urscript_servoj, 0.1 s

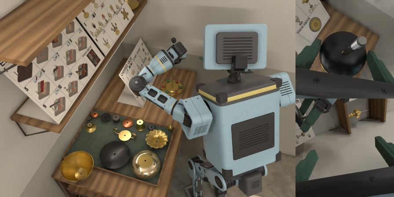R joints 63 26 -33 138 18 -34 -60, 477 -34 341, 62 70 34, -23 -25 94, 110. L joints 123 41 -66 116 70 -90 55, 552 141 280, 60 -18 -78, -29 -96 0, 87. Torso joints 366. Base. Camera -591 700 1274, 64 -21 -74, -32 -95 -1
servoj([1.0982, 0.4474, -0.5695, 2.4102, 0.3100, -0.5995, -1.0410]) # right
rq_move(1) # right
servoj([2.1401, 0.7144, -1.1578, 2.0249, 1.2235, -1.5777, 0.9581]) # left
rq_move(54) # left
set_torso([0.366])
set_base([0.000, 0.000, 0.0000])

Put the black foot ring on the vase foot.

servoj([2.1043, 0.7271, -1.1703, 2.0505, 1.1904, -1.5568, 0.9693]) # left
rq_move(77) # left
set_base([0.000, 0.000, 0.0002])
